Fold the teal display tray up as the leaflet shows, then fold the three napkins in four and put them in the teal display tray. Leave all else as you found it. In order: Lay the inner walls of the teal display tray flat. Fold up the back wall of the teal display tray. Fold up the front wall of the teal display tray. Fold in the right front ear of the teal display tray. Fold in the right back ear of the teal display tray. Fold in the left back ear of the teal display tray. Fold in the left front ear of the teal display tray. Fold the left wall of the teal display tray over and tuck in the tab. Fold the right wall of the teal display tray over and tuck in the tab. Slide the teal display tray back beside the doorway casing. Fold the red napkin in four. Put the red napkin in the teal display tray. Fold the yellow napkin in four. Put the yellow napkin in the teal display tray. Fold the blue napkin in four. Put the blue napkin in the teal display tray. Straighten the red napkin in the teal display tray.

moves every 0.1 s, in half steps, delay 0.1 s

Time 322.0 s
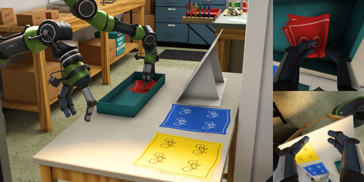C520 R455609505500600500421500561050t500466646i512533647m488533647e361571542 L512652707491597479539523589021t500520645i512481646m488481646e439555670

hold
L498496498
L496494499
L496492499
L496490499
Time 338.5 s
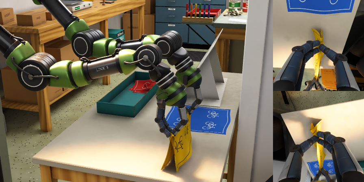C520 R522626513500600500408500538000t500491645i512504646m488503647e421585533 L540626555500600500592500462000t500509646i512496647m488497647e451581609

R496476503 L496476503
R496484503 L496486503
L498492502
hold
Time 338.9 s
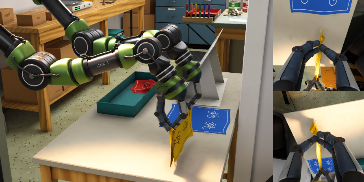C520 R522622513500600500408500538000t500491645i512504646m488503647e422585533 L539623555500600501592501462000t500509646i512496647m488497647e451581609

R498498500
hold
hold
hold
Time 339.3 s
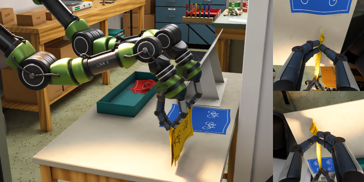C520 R522622513500600500408500538000t500491645i512504646m488503647e422585533 L539623555500600501592501462000t500509646i512496647m488497647e451581609

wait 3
R494502503 L494500503500500498500
R489506504500500498500 L489504504
R481512508 L479512508498500498500
R474518511497500496500 L474518511498500498500
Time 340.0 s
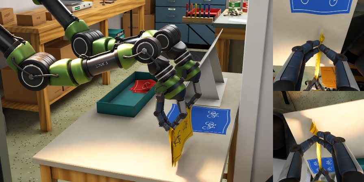C520 R521623513500600500408500538000t500491645i512504646m488503647e420586534 L538624556500600500592500462000t500509646i512496647m488497647e450583610

R470520514 L468520514497500496500
R466520516497500496500 L464520515
R464518517499500496500 L464516515499500494500
R463518517499500494500 L464516515499500494500
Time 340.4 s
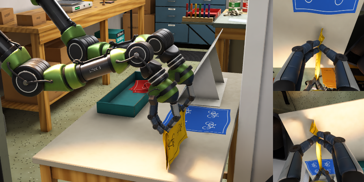C520 R516627516502600499408502538000t500491645i512504646m488503647e416591535 L533627558502600499592498462000t500509646i512496647m488497647e446587612

R462518515497500494500 L464514515497500494500
R462516513497500494500 L462514515497500494500
R462514515497500494500 L462512515
R462510515499500494500 L463512517499500494500
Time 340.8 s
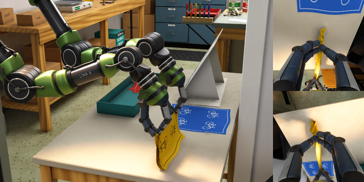C520 R510630518506600498408506538000t500491645i512504646m488503647e408597537 L527630560506600498592494462000t500509646i512496647m488497647e439594615

R463508517497500494500 L463510517497500494500
R463506517497500494500 L463508517497500494500
R463504519497500494500 L463506517497500494500
R463504519497500494500 L463506517499500494500
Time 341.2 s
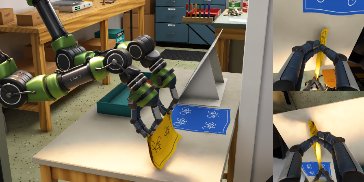C520 R504631521509599496408510538000t500491645i512504646m488503647e401601539 L521631563509600496592490462000t500509646i512496647m488497647e432599619

R463506517497500494500 L461506518499500492500
R462508515497500494500 L462506515497500493500
R462508515499500494500 L462508515
R462508515499500494500 L464508515497500494500
